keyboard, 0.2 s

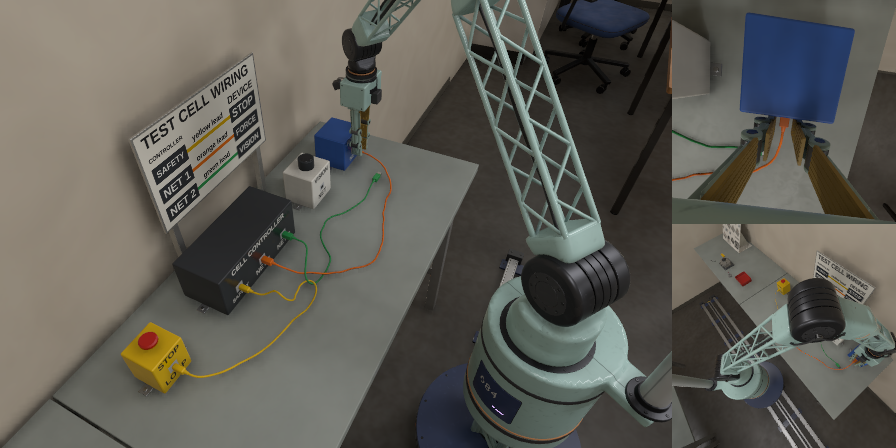R 57 902 1272, 0 100 0, 46 0 89, 28. Base. Camera 977, -1 70 71, 100 2 0

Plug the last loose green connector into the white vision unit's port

> d5 r10 s2
